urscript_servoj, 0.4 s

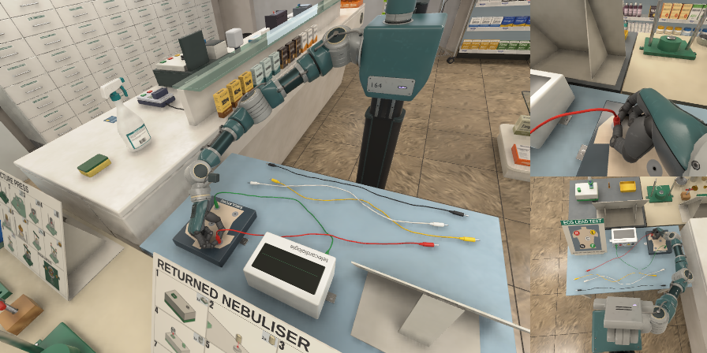R joints 55 43 -57 46 107 -45 -8, 694 -297 36, -1 57 -82, 100 -4 -4, 1, tips 17 35 106, 19 56 108, 7 45 63, -10 43 56, -22 42 50. Torso joints 709. Base. Camera 965 116 669, -61 -45 -66, -51 85 -12
servoj([0.9583, 0.7527, -1.0000, 0.8062, 1.8607, -0.7807, -0.1316])
rq_move(254)
set_thumb([0.017, 0.035, 0.106])
set_index([0.019, 0.056, 0.108])
set_middle([0.007, 0.045, 0.063])
set_ring([-0.010, 0.043, 0.056])
set_little([-0.022, 0.042, 0.050])
set_torso([0.709])
set_base([0.000, 0.000, 0.0000])

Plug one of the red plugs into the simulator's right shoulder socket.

servoj([0.9569, 0.7594, -1.0022, 0.8188, 1.8543, -0.7788, -0.1211])
rq_move(255)
set_thumb([0.019, 0.054, 0.094])
set_index([0.023, 0.037, 0.095])
set_ring([-0.011, 0.043, 0.056])
set_little([-0.021, 0.041, 0.051])
set_base([0.000, 0.000, -0.0001])
